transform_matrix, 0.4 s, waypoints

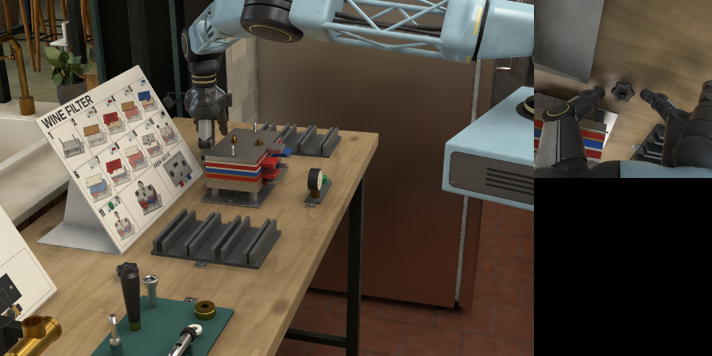R 914 -87 31, 0 -1 -100, 57 -82 0, 60, tips 0 -43 176, 30 125 157, 0 40 178, -30 125 157. Camera -209 1205 684, 54 -74 -39, -81 -58 -2
matrix: 0.823 0.568 -0.003 0.914 0.568 -0.823 -0.005 -0.087 -0.006 0.002 -1.000 0.031; gripper: 0.060; thumb: 0.000 -0.043 0.176; index: 0.030 0.125 0.157; middle: 0.000 0.040 0.178; ring: -0.030 0.125 0.157

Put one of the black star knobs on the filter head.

matrix: 0.823 0.568 0.000 0.915 0.568 -0.823 -0.005 -0.086 -0.003 0.004 -1.000 0.026; gripper: 0.059; thumb: 0.000 -0.041 0.176; index: 0.030 0.124 0.156; middle: 0.000 0.039 0.178
